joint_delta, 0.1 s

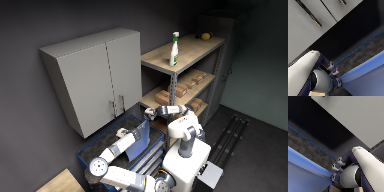R joints 74 51 -50 132 51 -100 63, 504 -191 276, 24 0 -97, 97 -1 24, 0, tips 13 41 125, 21 53 126, 4 55 126, -12 47 122, -28 49 109. L joints 125 37 -106 128 63 -78 96, 505 86 276, 24 0 -97, -97 0 -24, 1, tips 14 -38 125, 20 -54 126, 4 -53 126, -12 -47 122, -27 -49 109. Torso joints 800. Base. Camera -165 576 1252, 55 -60 -59, -75 -66 -2

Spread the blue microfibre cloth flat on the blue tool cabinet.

R470497480469455544484500t507538480i497479490m501487494r500500500l501500501 L463493481470455522496499t506462480i500522490m501512494r500500500l500500500 B500500500
